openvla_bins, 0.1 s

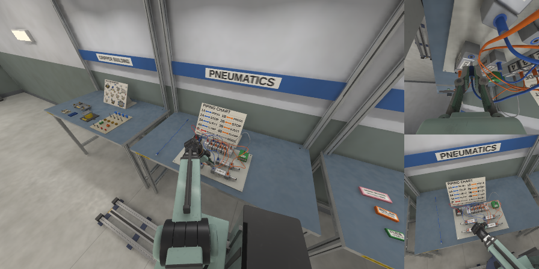R 68 205 929, 57 63 53, 0 -65 76, 10. Base. Camera 852, 0 -76 -65

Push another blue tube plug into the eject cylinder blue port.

129 132 131 128 128 128 1 128 128 128
